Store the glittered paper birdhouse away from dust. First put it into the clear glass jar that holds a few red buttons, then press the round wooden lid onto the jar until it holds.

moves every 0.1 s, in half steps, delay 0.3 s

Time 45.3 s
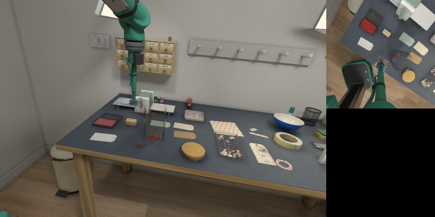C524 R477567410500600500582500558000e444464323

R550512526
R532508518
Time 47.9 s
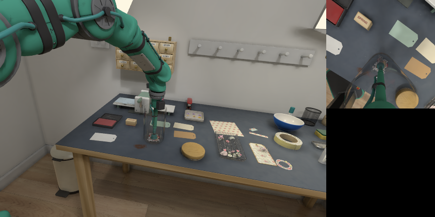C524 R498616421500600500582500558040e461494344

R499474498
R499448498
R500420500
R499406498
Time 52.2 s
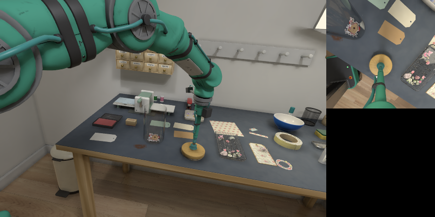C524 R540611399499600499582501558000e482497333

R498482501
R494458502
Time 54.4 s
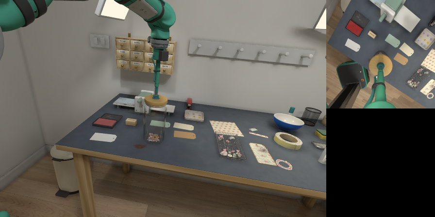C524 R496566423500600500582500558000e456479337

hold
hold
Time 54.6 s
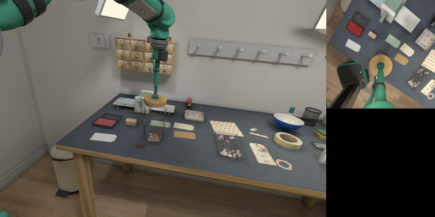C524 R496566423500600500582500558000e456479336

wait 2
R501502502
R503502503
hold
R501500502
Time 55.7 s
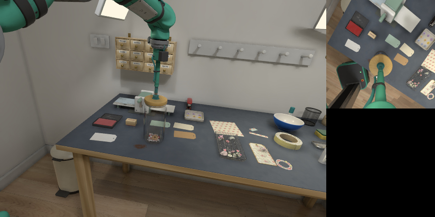C524 R497567423500600500582500558000e456479337

R501516502
R499514503
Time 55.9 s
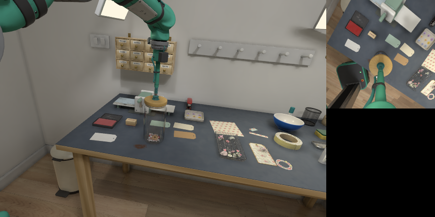C524 R497568423500600500582500558000e456479337

R498512501
R500508500
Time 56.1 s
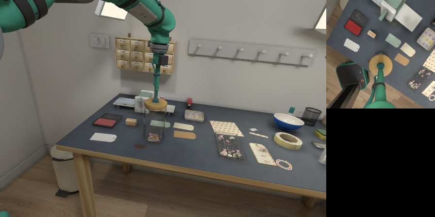C524 R497571423500600500582500558000e457480337

hold
hold
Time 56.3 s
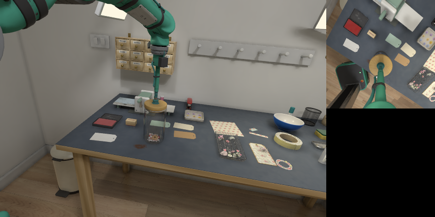C524 R497572423500600500582500558000e457480337

hold
R499508503
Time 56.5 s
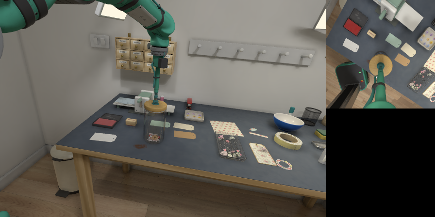C524 R497573423500600500582500558000e457480337

R499516503
R500522500500500500500
R500526500
R498528501
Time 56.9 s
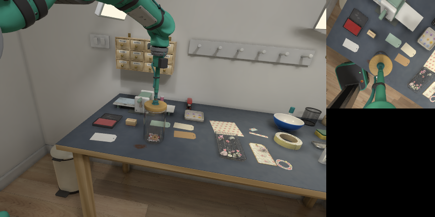C524 R497573423500600500582500558000e457480337

hold
R498518501
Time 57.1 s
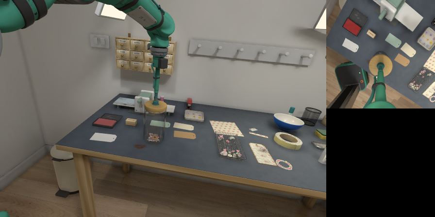C524 R497573423500600500582500558000e457480337

R498508501
R498498501
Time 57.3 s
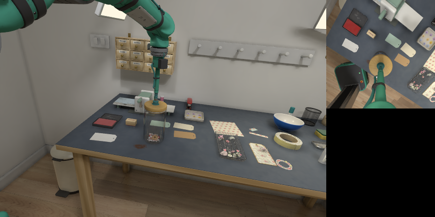C524 R497573423500600501582499558000e457480337

R498490501
hold
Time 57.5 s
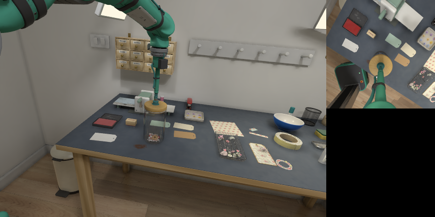C524 R497573423500600500582500558000e457480337

R501490502
hold
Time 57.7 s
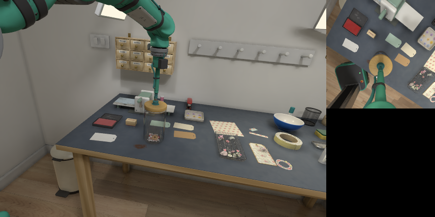C524 R497573423500600500582500558000e457480337

hold
hold
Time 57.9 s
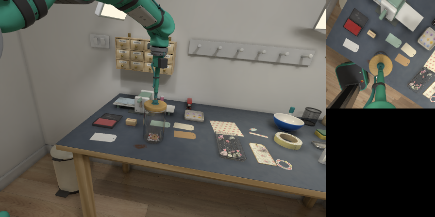C524 R497573423500600500582500558000e457480337

R501500502
R501504502
R500506500
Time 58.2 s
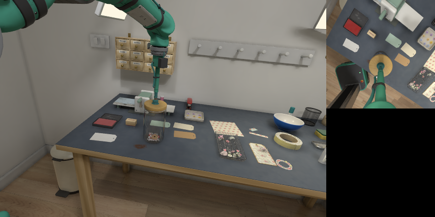C524 R497572423500600500582500558000e457480337

R500506500500500500530
hold
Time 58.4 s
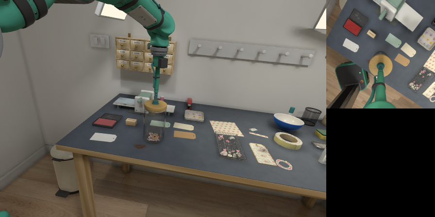C524 R497573423500600500582500558000e457480337

R500506500
hold
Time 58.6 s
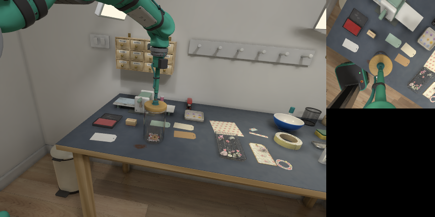C524 R497573423500600500582500558000e457480337

hold
hold
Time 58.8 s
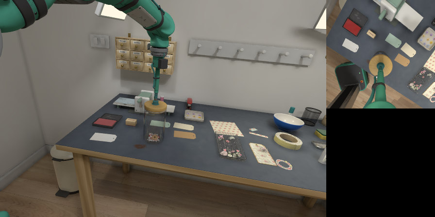C524 R497573423500600500582500558000e457480337

R497496499
R497478499
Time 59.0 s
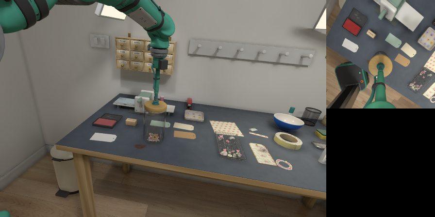C524 R497574423500600500582500558040e457480337

R499454498
R500426500
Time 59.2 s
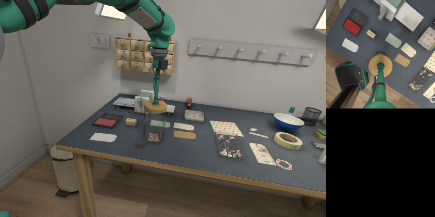C524 R497574423500600500582500558040e457480337

R500410500
R499412498
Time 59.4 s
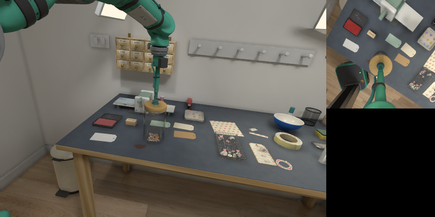C524 R497571423500600500582500558040e457480337

R499426498
R499446498
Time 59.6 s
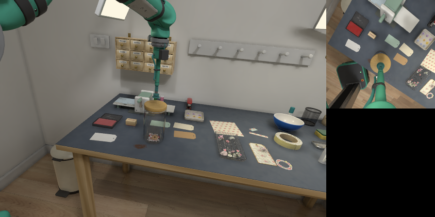C524 R497562423500600500582500558040e456478336

R499462498
R497478499
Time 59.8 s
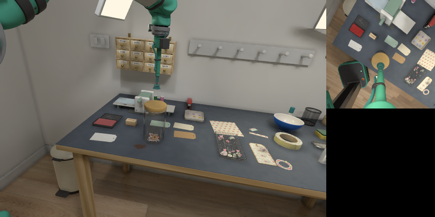C524 R497553423500600500582500558040e456477335

hold
hold
